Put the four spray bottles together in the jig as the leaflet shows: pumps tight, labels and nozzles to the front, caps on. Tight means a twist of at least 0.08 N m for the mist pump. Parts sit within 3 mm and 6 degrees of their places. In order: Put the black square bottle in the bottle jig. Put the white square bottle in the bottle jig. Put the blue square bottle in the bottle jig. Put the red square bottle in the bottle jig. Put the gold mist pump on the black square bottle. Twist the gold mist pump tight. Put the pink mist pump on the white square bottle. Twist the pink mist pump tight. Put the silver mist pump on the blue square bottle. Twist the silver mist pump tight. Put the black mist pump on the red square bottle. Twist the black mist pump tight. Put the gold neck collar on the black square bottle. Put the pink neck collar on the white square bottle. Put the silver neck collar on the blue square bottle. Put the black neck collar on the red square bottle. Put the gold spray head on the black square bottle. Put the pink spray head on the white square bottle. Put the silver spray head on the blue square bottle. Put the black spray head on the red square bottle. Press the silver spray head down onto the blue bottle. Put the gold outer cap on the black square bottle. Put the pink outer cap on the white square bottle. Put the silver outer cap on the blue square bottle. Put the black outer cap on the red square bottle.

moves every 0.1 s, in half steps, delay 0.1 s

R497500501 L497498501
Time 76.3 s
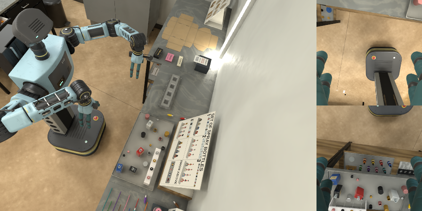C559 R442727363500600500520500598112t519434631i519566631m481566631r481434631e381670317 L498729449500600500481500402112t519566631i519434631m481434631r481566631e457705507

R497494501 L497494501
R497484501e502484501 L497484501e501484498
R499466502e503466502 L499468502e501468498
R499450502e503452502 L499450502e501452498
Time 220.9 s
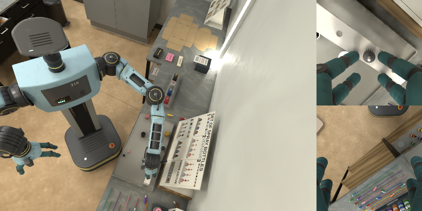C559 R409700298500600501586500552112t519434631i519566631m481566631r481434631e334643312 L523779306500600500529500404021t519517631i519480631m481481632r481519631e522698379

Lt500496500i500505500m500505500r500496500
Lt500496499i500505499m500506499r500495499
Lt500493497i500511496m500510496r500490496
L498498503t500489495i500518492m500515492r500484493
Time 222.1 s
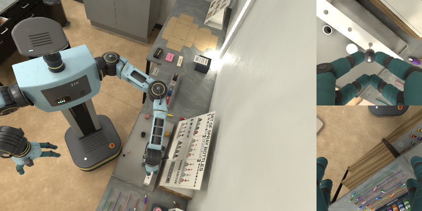C559 R409700298500600501586500552112t519434631i519566631m481566631r481434631e334643312 L523765308500600499532499405011t519514630i519487630m481495628r481506628e526691383

L536476617502414501500
L541482642502398501500
L545486654502388501500
L546490660502384501500
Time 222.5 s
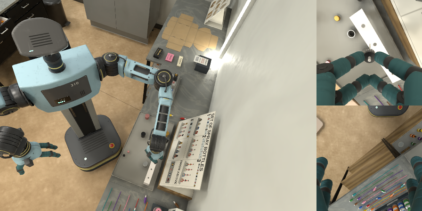C559 R409700298500600501586499552112t519434631i519566631m481566631r481434631e334643312 L529759324501600499568499427011t519514630i519487630m481495628r481506628e533687399

L546490660501382503500
L546492660502382501500
L544494658502382501500
L544494658502382501500
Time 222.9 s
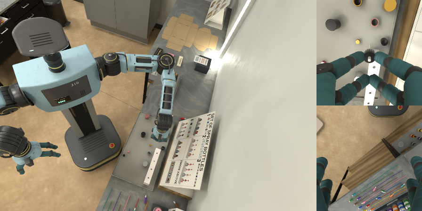C559 R410700298500600501586500552112t519434631i519566631m481566631r481434631e334643312 L537757351501600499599499486011t519514630i519487630m481495628r481506628e534687426

L545496661502382501500
L545498661502382501500
L546498660503382502500
L546498660502382501500e419514605
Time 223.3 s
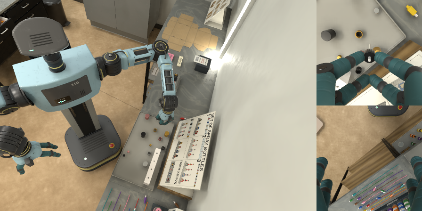C559 R410700298500600501586500552112t519434631i519566631m481566631r481434631e334643312 L544757377501600499586500551011t519514630i519487630m481495628r481506628e525689451

L546500660502382501500e417516594
L544502658502380501500e414518583
L543504660502382501500
L544506656502384501500
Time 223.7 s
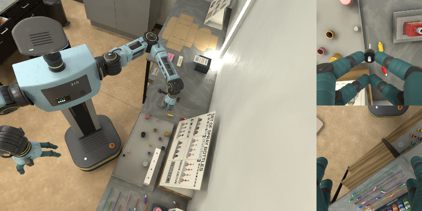C559 R410700298500600501586500552112t519434631i519566631m481566631r481434631e334643312 L552756403500600499534501594011t519514630i519487630m481495628r481506628e511691468

L540510643502394501500
L534512623503410499500e455506528
L522516586503438499500e473508516
L512520551503462499500
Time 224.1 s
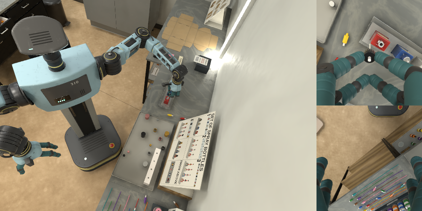C559 R410700298500600501586500552112t519434631i519566631m481566631r481434631e334643312 L559758427500600499473501596011t519514630i519487630m481495628r481506628e501692475

L505516525
L501508510
hold
hold
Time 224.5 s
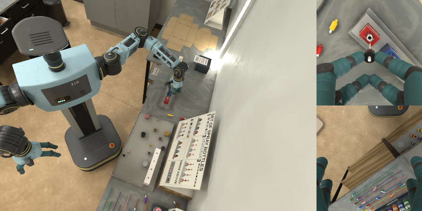C559 R410700298500600501586500552112t519434631i519566631m481566631r481434631e334643312 L561761434500600500458500591011t519514630i519487630m481495628r481506628e499693476

hold
hold
hold
L497498498
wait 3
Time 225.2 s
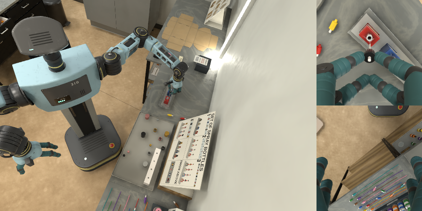C559 R410700298500600501586500552112t519434631i519566631m481566631r481434631e334643312 L561761433500600500458500591011t519514630i519487630m481495628r481506628e499693476

L491498496
L483498493
L481500492
L484502495
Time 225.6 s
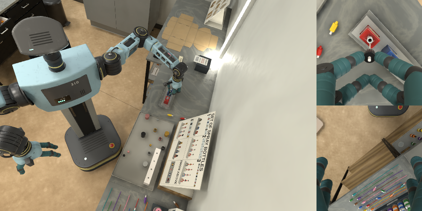C559 R410700298500600501586500552112t519434631i519566631m481566631r481434631e334643312 L559761433500600500458500591011t519514630i519487630m481495628r481506628e498693477

L491508496
L496516499
L497526501
L496534502
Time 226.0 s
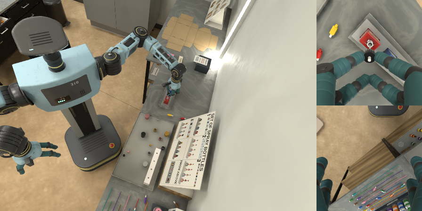C559 R410700298500600501586500552112t519434631i519566631m481566631r481434631e334643312 L558763432500600500458500591011t519514630i519487630m481495628r481506628e498692477

L496542502e505510496
L496546502
L497544501
L497538501
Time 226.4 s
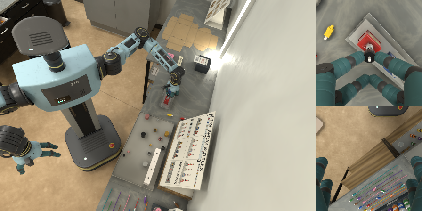C559 R410700298500600501586500552112t519434631i519566631m481566631r481434631e334643312 L558770432500600500458499591011t519514630i519487630m481495628r481506628e499693476

L497530501
L497522501
L497518501i500519491m500509495
L497514501498504499500
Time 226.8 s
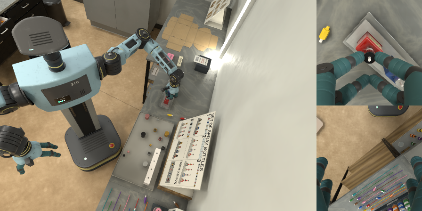C559 R410700298500600501586500552112t519434631i519566631m481566631r481434631e334643312 L558775432500600500458500591011t519514630i519487630m481495628r481506628e501694475

L498512496498528499500
L500506493500558500500e504500498
L499502487501594498500
L497502483501620498500e512494493
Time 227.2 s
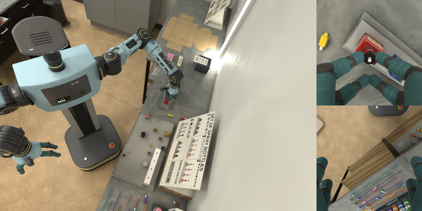C559 R410700298500600501586500552112t519434631i519566631m481566631r481434631e334643312 L558777431500600500477500597011t519514630i519487630m481495628r481506628e501694475

L495500482500636500500e512494493
L490500482500644500500e508496496
L488500485500646500500e503492499
L484498487500644500500e503488499
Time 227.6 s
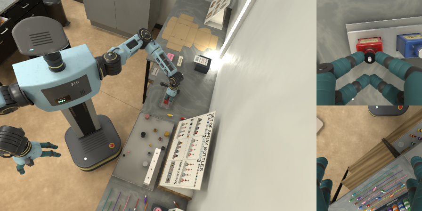C559 R410700298500600501586500552112t519434631i519566631m481566631r481434631e334643312 L557777428500600500552500586011t519514630i519487630m481495628r481506628e503693474

L481498492500644500500e499490502
L480498494500644500500e499488502
L479498498500644500500e495488504
L480500501500644500500e495488504
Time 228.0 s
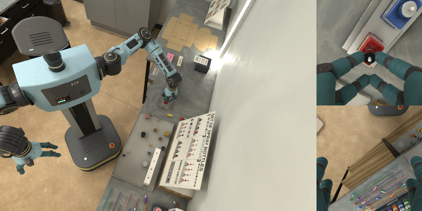C559 R410700298500600501586500552112t519434631i519566631m481566631r481434631e334643312 L555777427500600500598500518011t519514630i519487630m481495628r481506628e503691474

L480500506500644500500e491490506
L482500510500644500500e490486508
L484498513500644500500e487488508
L487498516500644500500e490484508
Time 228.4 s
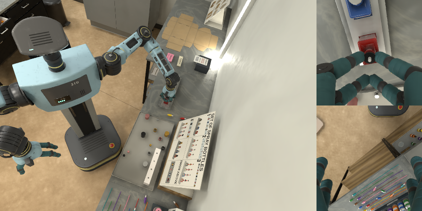C559 R410700298500600501586500552112t519434631i519566631m481566631r481434631e334643312 L552777428500600500579500439011t519514630i519487630m481495628r481506628e502689475

L491498518500646500500e487488508
L492500519500646500500e490490508
L497498519500646500500e489490505
L500498519500644500500e497488501
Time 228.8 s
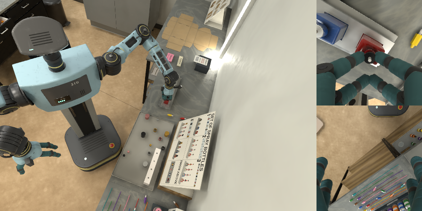C559 R410700298500600501586500552112t519434631i519566631m481566631r481434631e334643312 L550777430500600500507500400011t519514630i519487630m481495628r481506628e500687476

L505500518500644500500e500488500
L509500515500644500500e500492500
L513500513500646500500e504494498
L515498510500646500500e508496496
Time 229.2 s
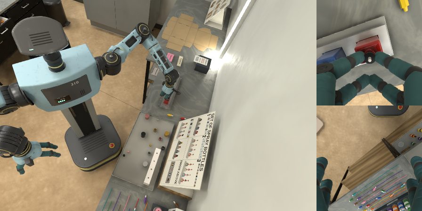C559 R410700298500600501586500552112t519434631i519566631m481566631r481434631e334643312 L552778433500600500430500428011t519514630i519487630m481495628r481506628e500685476

L516498505500646500500e513496492
L515498503500642500500e512496493
L513498502500626500500e513496492
L511498498500602500500e508498496
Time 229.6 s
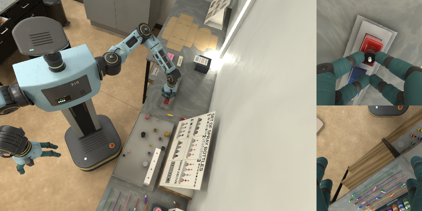C559 R410700298500600501586500552112t519434631i519566631m481566631r481434631e334643312 L555778434500600500400500504011t519514630i519487630m481495628r481506628e501685475

L507498497501566498500
hold
L500496500500512500500
L497496501500504500500
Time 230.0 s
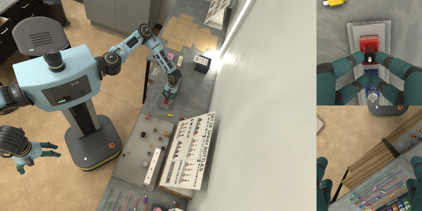C559 R410700298500600501586500552112t519434631i519566631m481566631r481434631e334643312 L556778434500600500408500540011t519514630i519487630m481495628r481506628e503685474

hold
L497498501
Lt500494498i500510496m500505498r500495498
Lt500500499i500499500m500499500r500499500
L497496501t500502500i500498500m500498500r500502500
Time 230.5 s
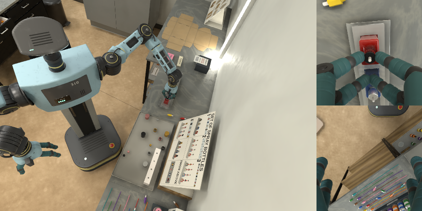C559 R410700298500600501586500552112t519434631i519566631m481566631r481434631e334643312 L556778434500600500409500541012t519514630i519487630m481494628r481507628e503685474

Lt500504500i500496500m500496500r500504500
L494492501500486500500t500506500i500495500m500491501r500509501
L492488502500458500500i500495500m500490502r500510502
L488486504498424499500t500502500m500491502r500509502e483500511
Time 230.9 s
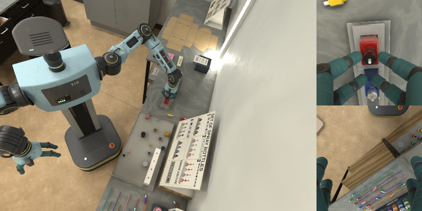C559 R410700298500600501586500552112t519434631i519566631m481566631r481434631e334643312 L556777434500600500407500537022t519520630i519482631m481488629r481512629e503684474

L483484503498392499500t500500501m500493502r500506502e480500513
L480488501500370500500r500504501e485502509
L481492497500360500500e488502507
L481496492500356500500e492504504
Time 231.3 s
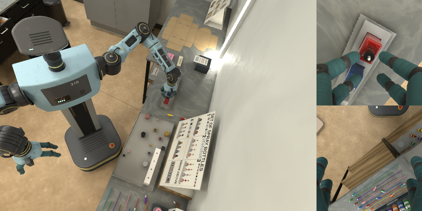C559 R410700298500600501586500552112t519434631i519566631m481566631r481434631e334643312 L553775434500600500403500476025t519521631i519479631m481480631r481520631e500684476

L483498489500356500500m500499500e491504506
L486498488500354500500e496508502
L488498485498354499500e500508500
L492498483498354499500e504510498
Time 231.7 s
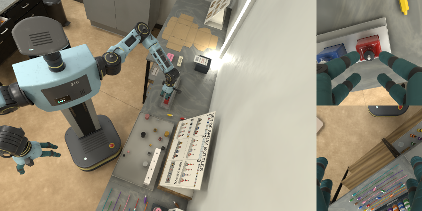C559 R410700298500600501586500552112t519434631i519566631m481566631r481434631e334643312 L551775432500600500454500411025t519521631i519479631m481479631r481520631e499685477

L495498482500354500500e507510497
L499500483500356500500e508510496
L504500483500356500500e509512494
L508500484500356500500e512512493
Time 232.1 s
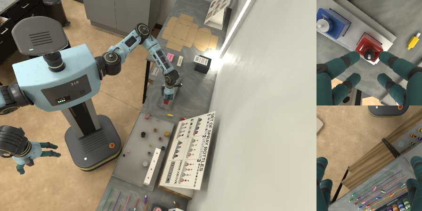C559 R410700298500600501586500552112t519434631i519566631m481566631r481434631e334643312 L551775429500600500536500407025t519521631i519479631m481479631r481521631e500687476

L510498485498354499500e513512492
L512498489500354500500e513512492
L514498493500354500500e508510496
L514498497500364500500e509510494
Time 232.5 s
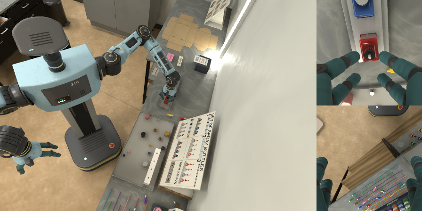C559 R410700298500600501586500552112t519434631i519566631m481566631r481434631e334643312 L553775427500600500594500465025t519521631i519479631m481479631r481521631e501689475

L513498499500384500500e509508494
L509498501500414500500e505508496
Le500504500
L501498503501478498500
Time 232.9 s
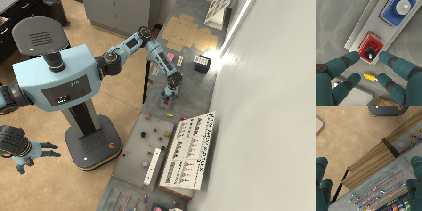C559 R410700298500600501586500552112t519434631i519566631m481566631r481434631e334643312 L555775427500600500596500527025t519521631i519479631m481479631r481521631e503690474

hold
hold
hold
L499502497t500494499i500504500m500505500r500496500
L503504495t500494499
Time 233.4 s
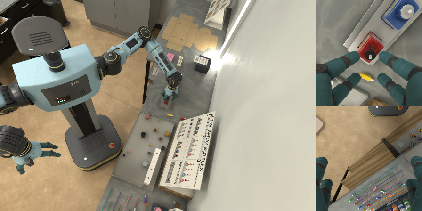C559 R410700298500600501586500552112t519434631i519566631m481566631r481434631e334643312 L555775427500600500594500533025t519520631i519479631m481479631r481520631e503690474

L503504495t500495500r500496500
Lt500496500i500504500m500505500r500496500
Lt500496500m500505500r500496500
L498500499t500496500i500504500m500505500r500496500
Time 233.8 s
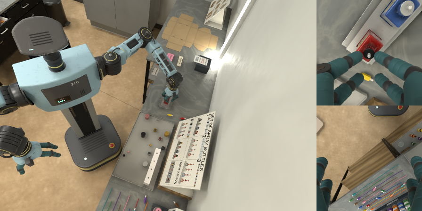C559 R410700298500600501586500552112t519434631i519566631m481566631r481434631e334643312 L556775426500600501594500533013t519513631i519484631m481485631r481516631e504690474

L497506501i500504500m500504500r500496500
L497510501498504499500r500496500
L493510500498526499500i500499500m500501500r500499500
L488508500499554502500t500496499i500505498m500506498r500495498
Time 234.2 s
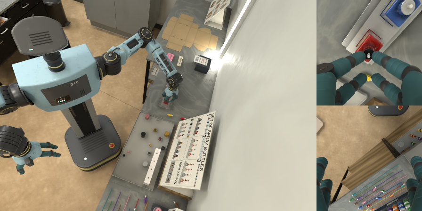C559 R409700298500600501586500552112t519434631i519566631m481566631r481434631e334643312 L556776426501600500595499531008t519511631i519487631m481490631r481511631e504690473

L483508501499588502500t500495498i500507497m500507497r500494497e495496504
L479508503500614500500i500507498e491494506
L477508506500628500500e487496508
L476506511500634500500e487492508
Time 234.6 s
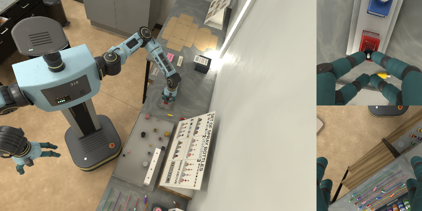C559 R409700298500600501586500552112t519434631i519566631m481566631r481434631e334643312 L554776426501600500598499481006t519510630i519487630m481494629r481507629e504689474

L480506516499636502500e487490508
L483506518499638502500e487490508
L488508521499638502500e490490508
L492508523500638500500e488488507
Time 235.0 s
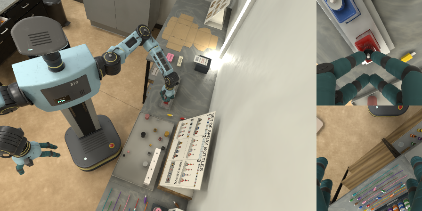C559 R409700298500600501586500552112t519434631i519566631m481566631r481434631e334643312 L550776428501600500556500417006t519510630i519487630m481494629r481507629e501688475

L495508526500636500500e489490505
L501508524500636500500e492488504
L505506525501638503500e496490502
L509506523501638503500e500492500
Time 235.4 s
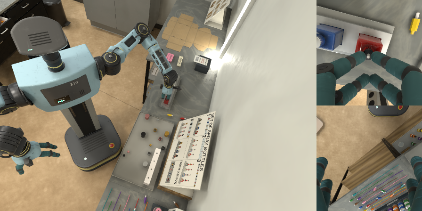C559 R409700298500600501586499552112t519434631i519566631m481566631r481434631e334643312 L549776431501600500481500402006t519510630i519487630m481494629r481507629e499686476

L514508519502638501500e504496498
L518508517500636500500e508496496
L520508513502636501500e512496493
L522508510502638501500e515498491
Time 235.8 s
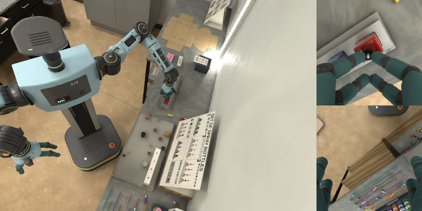C559 R409700298500600501586500552112t519434631i519566631m481566631r481434631e334643312 L552776434501600499417500445006t519510630i519487630m481494629r481507629e499685477

L521508504502638501500e515500491
L522508500502634501500e519502489
L519506496502620501500e520502487
L518506495502598501500e517498489
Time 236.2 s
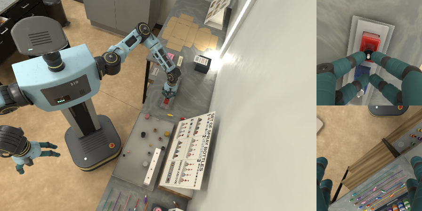C559 R409700298500600500586500552112t519434631i519566631m481566631r481434631e334643312 L555776435500600499402500520006t519510630i519487630m481494629r481507629e501684475

L511506495501564498500e513500492
Le509500494
hold
hold
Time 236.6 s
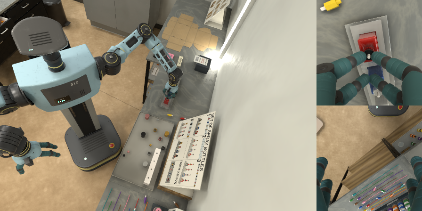C559 R409700298500600501586500552112t519434631i519566631m481566631r481434631e334643312 L557776435500600499415501552006t519510630i519488630m481494629r481507629e503684474

L500508500502502501500
hold
hold
hold
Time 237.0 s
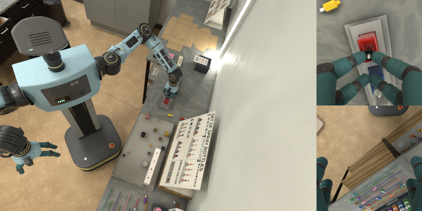C559 R409700298500600501586500552112t519434631i519566631m481566631r481434631e334643312 L557776435500600499416500554006t519510630i519488630m481494629r481507629e503684474

L500502500t500498499i500503499m500501499r500499499
L500500500t500499500i500499500m500499500r500499500
L500498500t500502500i500498500m500498500r500502500
L497498501501496498500t500504500i500496500m500496500r500504500
L494498501501472498500t500503500m500497500
L489494505500444500500i500498500e487498508
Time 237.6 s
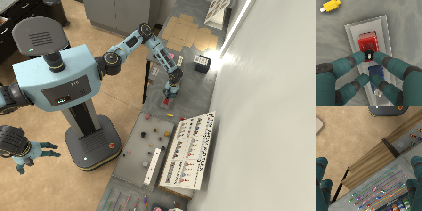C559 R410700298500600501586500552112t519434631i519566631m481566631r481434631e334643312 L557776435500600500415500553010t519513630i519486630m481492629r481509629e503684474

L485492505500410500500t500501500i500501500e487502508
L479492503500386500500m500498500e483502511
L476494501500370500500t500501500i500500501m500496501r500503501e485500509
L475496498500364500500i500499501m500495502r500504502e485500509
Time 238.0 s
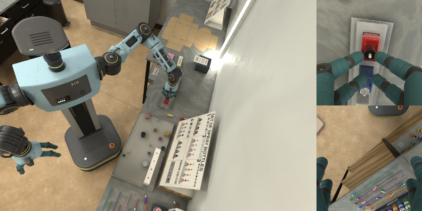C559 R410700298500600501586500552112t519434631i519566631m481566631r481434631e334643312 L555775435500600500401500512013t519515630i519485630m481490629r481512629e501684475

L478498493500362500500t500501501i500498501e488502507
L481500490500362500500m500497501r500503501e491504506
L483500486500360500500e496506502
L485500483500360500500e499502502
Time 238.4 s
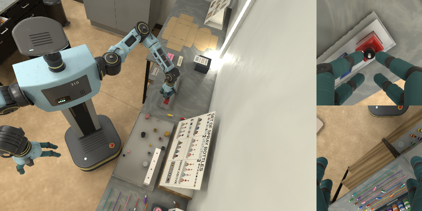C559 R410700298500600501586500552112t519434631i519566631m481566631r481434631e334643312 L552775434500600500422500438016t519516631i519484631m481485631r481515631e499684477

L489498481500362500500m500499500e504506498
L493498478500362500500e503508499
L498498477500362500500e506512499
L503498478500362500500e511512495
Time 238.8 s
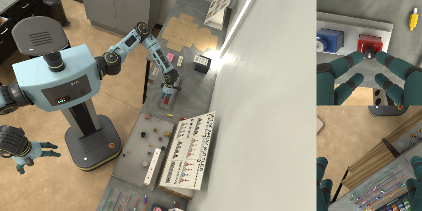C559 R410700298500600501586500552112t519434631i519566631m481566631r481434631e334643312 L550775431500600500491500400016t519516631i519484631m481484631r481516631e499685476

L506498480500362500500e510514492
L509500482500360500500e512512493
L514500485500360500500e512512493
L518498488500360500500e517510489
